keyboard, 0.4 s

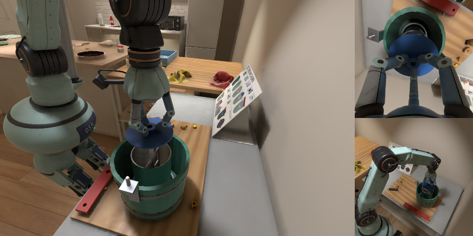R -58 240 315, 0 100 0, 39 0 92, 23, tips 0 -21 145, 16 9 144, -17 9 144. Base. Camera 1295, 2 56 83, 100 -4 0

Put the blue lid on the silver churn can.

> a1 f26 w3 k1 x15
